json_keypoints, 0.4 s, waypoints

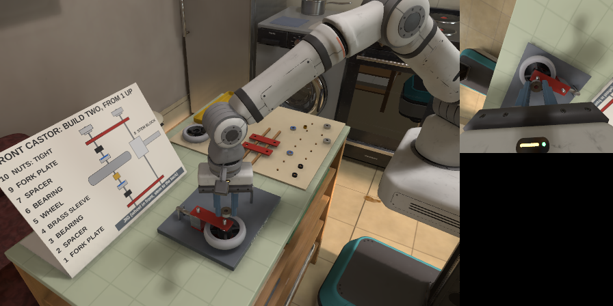R 412 554 905, 0 0 -100, 79 61 0, 24. Camera 87 975 1453, 48 -65 -59, -81 -59 -1
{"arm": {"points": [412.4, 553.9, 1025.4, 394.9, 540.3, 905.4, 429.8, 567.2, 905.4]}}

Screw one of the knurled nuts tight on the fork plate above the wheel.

{"arm": {"points": [413.4, 556.3, 1023.4, 399.5, 545.7, 903.4, 427.0, 566.9, 903.4]}}
